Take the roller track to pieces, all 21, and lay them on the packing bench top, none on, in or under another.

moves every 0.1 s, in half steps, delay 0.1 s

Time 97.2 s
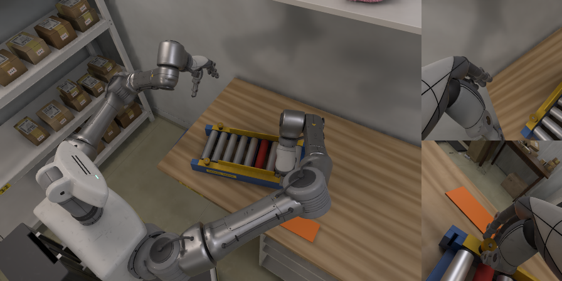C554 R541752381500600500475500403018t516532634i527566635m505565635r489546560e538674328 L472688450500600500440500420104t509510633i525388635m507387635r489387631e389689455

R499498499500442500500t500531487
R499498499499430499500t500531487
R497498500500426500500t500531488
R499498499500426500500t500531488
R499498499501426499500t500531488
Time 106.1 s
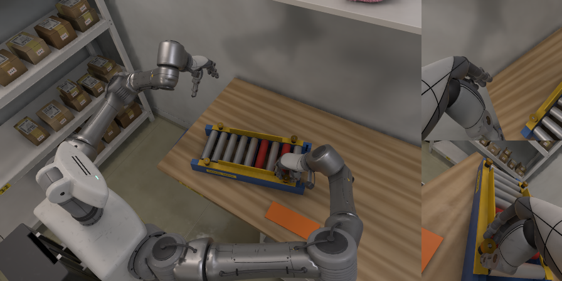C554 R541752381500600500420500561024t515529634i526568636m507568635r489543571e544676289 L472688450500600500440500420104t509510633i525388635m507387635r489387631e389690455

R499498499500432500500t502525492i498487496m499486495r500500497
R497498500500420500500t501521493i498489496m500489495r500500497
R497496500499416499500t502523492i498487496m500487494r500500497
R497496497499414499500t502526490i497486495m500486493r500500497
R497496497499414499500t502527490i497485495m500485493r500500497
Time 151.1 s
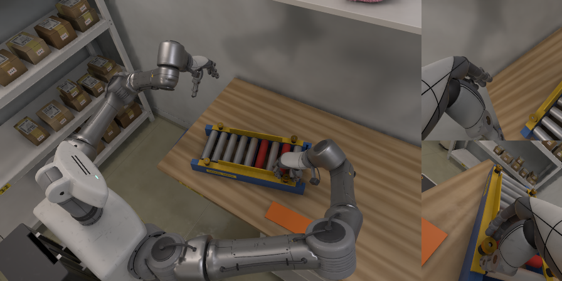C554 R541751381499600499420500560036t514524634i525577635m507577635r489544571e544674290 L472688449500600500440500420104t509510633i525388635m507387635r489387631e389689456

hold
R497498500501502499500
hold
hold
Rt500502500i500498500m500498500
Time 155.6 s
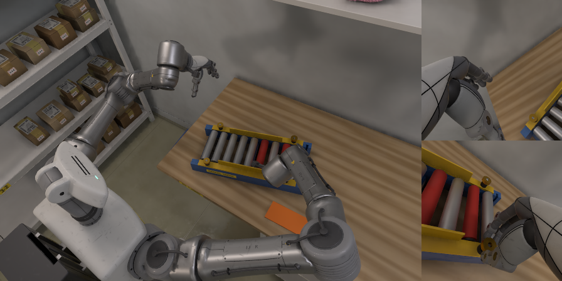C554 R541751381501600498555501584018t516533634i526567635m507567635r489546560e539657284 L472688449500600500440500420104t509510633i525388635m507387635r489387631e389690455

R499496501503474503500t503530488
R499496501t503530488
Rt503530488
Rt503530488
Rt502523492i497489496m500491496
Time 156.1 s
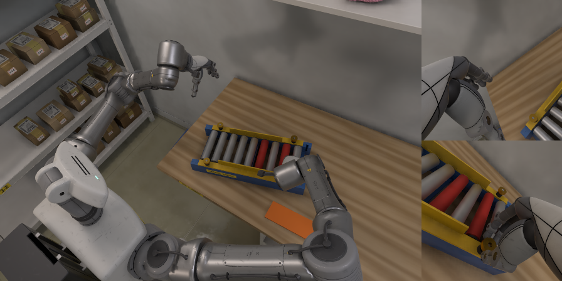C554 R541751381500600499539500592018t516533634i526567635m507567635r489546560e539658282 L472688450500600500440500420104t509510633i525388635m507387635r489387631e389690455

Rt501508498i499496499m500497499
Rt500499500i501500500m500501500
Ri500501500
Ri500501500m500501500
Rt500501500i500501500m500501500
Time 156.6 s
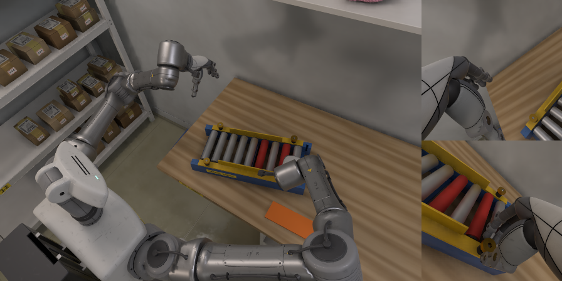C554 R541751381500600500540500592022t515530634i527568635m507568635r489546560e539658282 L472688450500600500440500420104t509510633i525388635m507387635r489387631e389690455

Rt500498500i500503500m500503500
Rt499495499i500506500m500506500r500499503
Rt499493499i499507500m500507500r500499506
Rt499496500r500499506
Rt500499500r500499506
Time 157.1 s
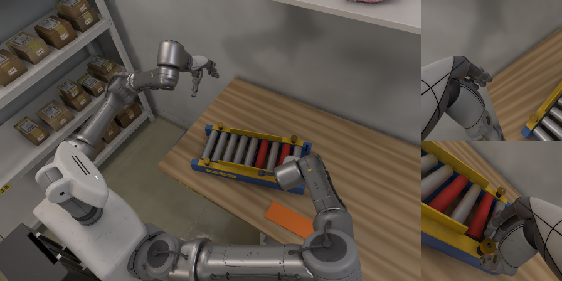C554 R541751381500600500540500592036t514524634i526576635m507576635r489545565e539658282 L472688450500600500440500420104t509510633i525388635m507387635r489387631e389690455

Rr500499505
R497498500500504500500t500501500r500499504
R499498499500520500500
R497498497499540499500
R496498499499566499500
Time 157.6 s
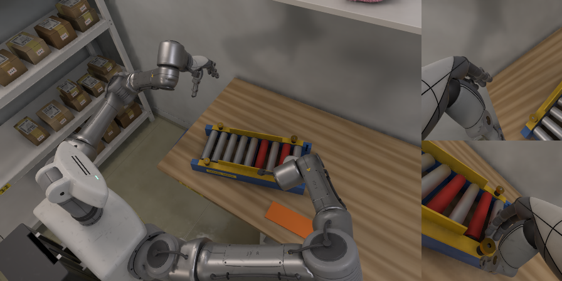C554 R541751381499600500545500589036t514524634i526577635m507577635r489544571e539658282 L472688449500600500440500420104t509510633i525388635m507387635r489387631e389690455

R497496503500588497500e501488575
R497496503500598497500
R496496502500600497500e496492603
R497498500499598499500
R497498500499598499500
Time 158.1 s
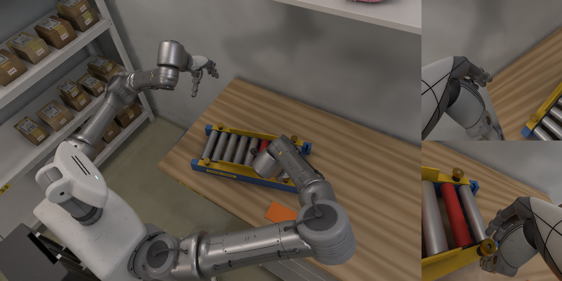C554 R541751381499600501594501533036t514524634i526577635m507577635r489544571e539656299 L472688450500600500440500420104t509510633i525388635m507387635r489387631e389689455

R496498499496598499500
R496498499496598499500e486518591
R497498500497598500500
R497500500499600499500
R496500499499600499500
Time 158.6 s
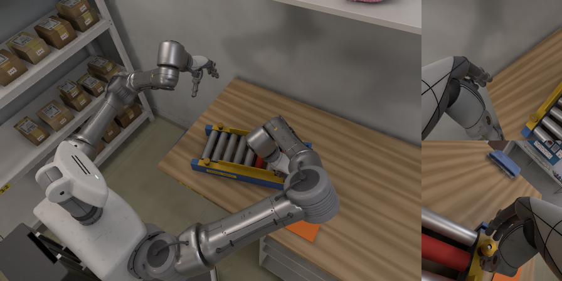C554 R542751381500600501580501440036t514524634i526577635m507577635r489544571e536661323 L472688450500600500440500420104t509510633i525388635m507387635r489387631e389689455

R496500499499598501500
R497498497499598501500e497536533
R497500497500598500500
R497498500500598500500
R499498499501598501500
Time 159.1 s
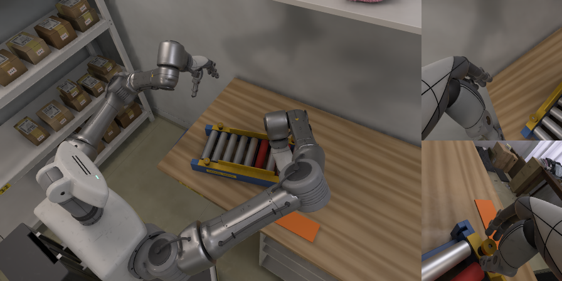C554 R541751381501600500502500400036t514524634i526577635m507577635r489544571e537670329 L472688450500600500440500420104t509510633i525388635m507387635r489387631e389690455

R499498499501598501500
R499498499501598501500
R499498499501598501500e516524468
R497498497501598501500
R497498497501598501500
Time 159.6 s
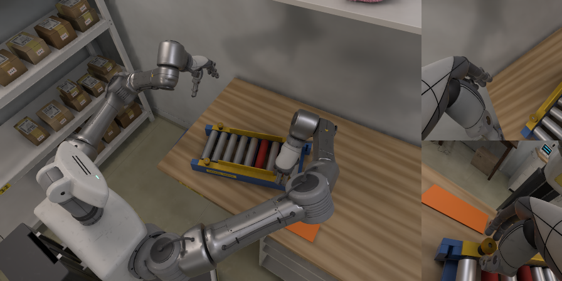C554 R541751381501600500430500429036t514524634i526577635m507577635r489544571e540676324 L472688450500600500440500420104t509510633i525388635m507387635r489387631e389690455

R499498499501598501500
R499498499501598501500
R497498500503598500500
R499498499503600500500e507488411
R497496500504596501500
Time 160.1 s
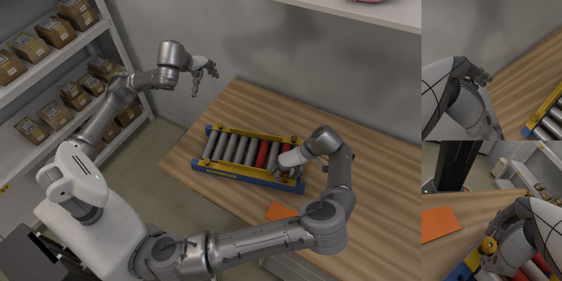C554 R541751381501600498401501510036t514524634i526577635m507577635r489544571e544677305 L472688450500600500440500420104t509510633i525388635m507387635r489387631e389690455

R496496499504578501500
R497496500503558500500
R497496500503532500500
hold
hold
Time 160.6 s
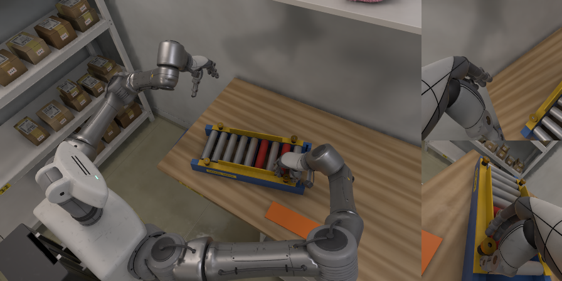C554 R541751381500600499425501566036t514524634i526577635m507577635r489544571e544673289 L472688450500600500440500420104t509510633i525388635m507387635r489387631e389690455

hold
Rt500501500i500498500m500499500
Rt501504500i500495500m500496500
Ri500495500
Rt501504500i500495500m500496500
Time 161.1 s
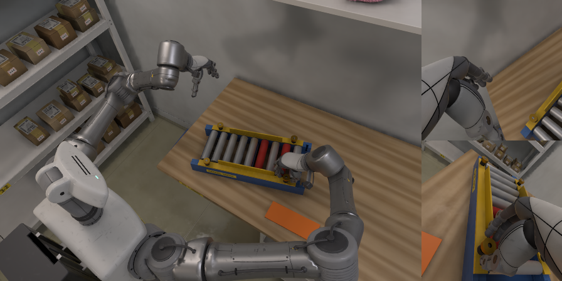C554 R541751381500600500425500566029t515528634i526573635m507573635r489544571e544673288 L472688450500600500440500420104t509510633i525388635m507387635r489387631e389689455

Rt501503500i500495500m500496500
Rt500503500i500495500m500496500
Rt501503500i500494500m500496500
Rt500499500i500500499m500496500
R499498499500498500500m500496500
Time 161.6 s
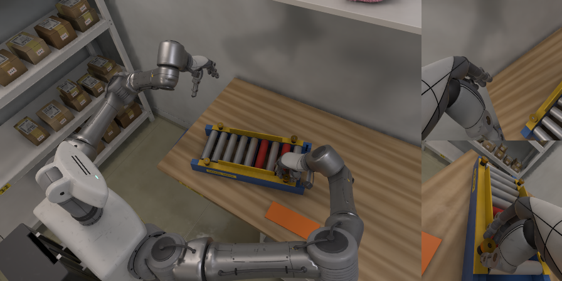C554 R541751381500600500425500566023t515529634i526568636m507568635r489544571e544673288 L472688450500600500440500420104t509510633i525388635m507387635r489387631e389689455

R499498499500484500500t501508498i499494498m500498499
R499498499500464500500t502519495i498488497m500493496r500500497
R499500499500442500500t502523493i498486496m500491495
R497498500499424499500t502525492i498486496m499489495r500500497
R497498500499416499500t502526491i497484495m499488495r500500497
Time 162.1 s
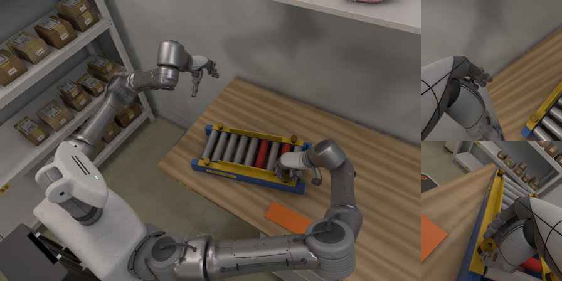C554 R541751381500600500405500532019t516532634i527567635m507567634r489544568e544676298 L472688450500600500440500420104t509510633i525388635m507387635r489387631e389689455

R497498500499414499500t503529489i496483494m499487494r500500497e493510592
R497498500499414499500t503529489r500500497
R497498500499414499500t503529489i497482493r500501497
R497498500499412499500t502528489r500501497
R499498499499412499500t502528490r500501497
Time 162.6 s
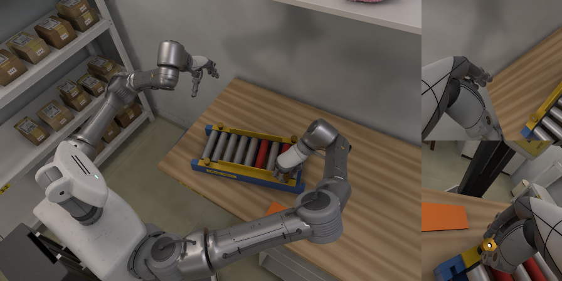C554 R541751381499600501407500463018t516532634i526567636m506567634r489544563e543678313 L472688450500600500440500420104t509510633i525388635m507387635r489387631e389689455

R499500499497414497500t502528490m500488495e478488567
R499500499497414497500t502528489r500501498
R499498499500414497500t502529489r500502499
R500498500500414497500t502529489
R500498497499414499500t502529489
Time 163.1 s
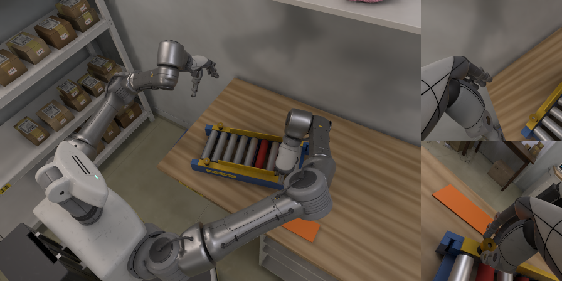C554 R541751381499600501468501405018t516532634i526566635m506567634r489547560e538673328 L472688450500600500440500420104t509510633i525388635m507387635r489387631e389689455

R499500499499414499500t502529489
R499500499499414499500t502529489
R499498499500414497500t502529489e490466502
R499500499500414497500t502529489
R500498500500416500500t502529489
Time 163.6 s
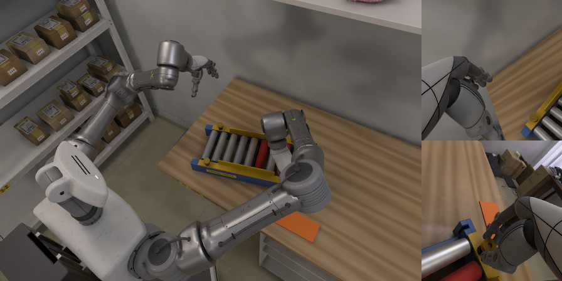C554 R541751381500600500538500407018t516532634i526566635m506566634r489547560e536666328 L472688450500600500440500420104t509510633i525388635m507387635r489387631e389689455

R500498500500416500500t502529489
R500500500500416500500t502529489
R500498500501416499500t502529489
R500500500501416499500t502529489e506478453
R500500500500416500500t502529489m500489496
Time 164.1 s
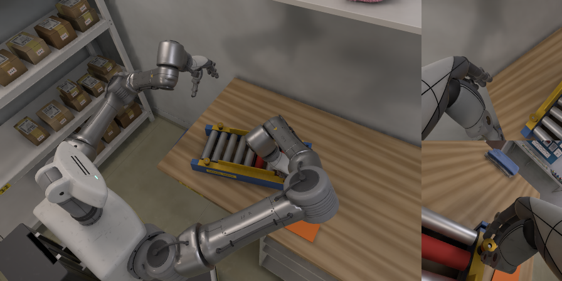C554 R541751381500600500592500461018t515532634i526566635m506566634r489547560e537659319 L472688450500600500440500420104t509510633i525388635m507387635r489387631e389690455

R500498500500416500500t502530489
R500498500500416500500t501530489
R499500499501416501500t501530489
R499498499501414501500t501530489e506500421
R499498499501414501500t501530489
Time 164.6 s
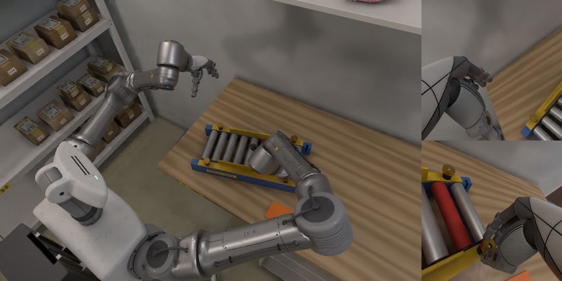C554 R541751381500600499589500545018t515531634i526566635m506566635r489547560e539656297 L472688450500600500440500420104t509510633i525388635m507387635r489387631e389689455

R499498499501416501500t501530489
R499498499501420501500t501530489
R499498499503434503500t501530489
R500496500503452503500t501529489e499506475
R500496500503474503500t501529489
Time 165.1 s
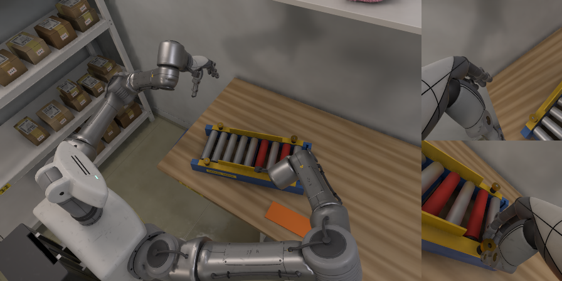C554 R541751381501600499547501588018t515532634i526566635m506566635r489547560e539658284 L472688449500600500440500420104t509510633i525388635m507387635r489387631e389689455

Rt501529489
Rt501530489m500490496
Rt501530489
Rt501523493i497487496m500492497
Rt500508498i499495499m500497499
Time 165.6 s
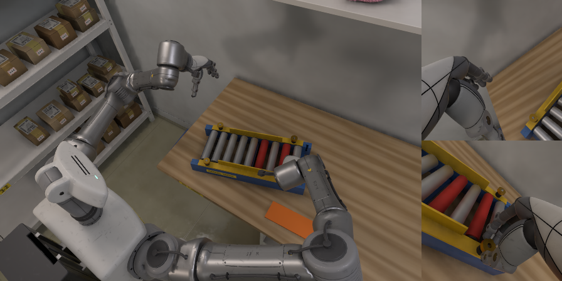C554 R541750381500600500540500592019t515531634i526566635m507566635r489547560e539658282 L472688450500600500440500420104t509510633i525388635m507387635r489387631e389689455

Rt500499500i500500499m499500500
Ri500500499m500501500
R497498500i500501500
Rt500500499i500501500m500501499
Rt500498499i500503500m500503499
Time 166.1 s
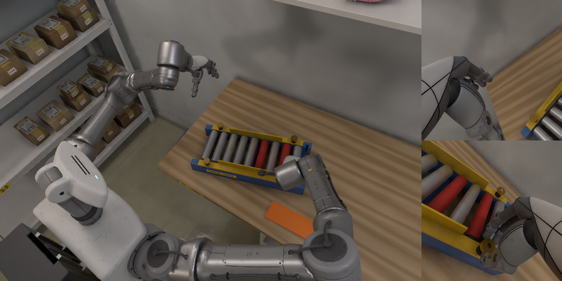C554 R541750381500600500540500591023t515529634i527568635m507568635r489547560e539658282 L472688450500600500440500420104t509510633i525388635m507387635r489387631e389689455

Rt499495500i499508500m500507500r500499503
Rt499494500i499508500m500508500r500497506
Rt499497500r500497507
Rm500503500r500498507
Rt500501500
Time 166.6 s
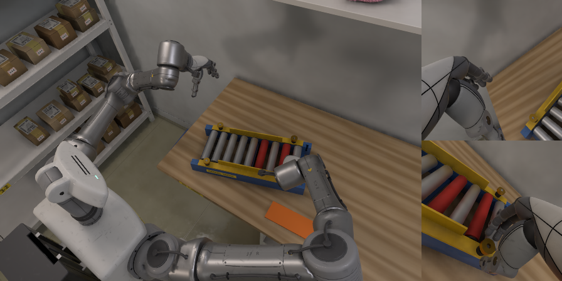C554 R541750381500600500540500591037t514523634i526577635m507576635r489544567e539658282 L472688450500600500440500420104t509510633i525388635m507387635r489387631e389689455

R497498500500502500500r500500503
R496500499500520500500
R496500499499542499500
R497498500499566499500
R497496500499586499500
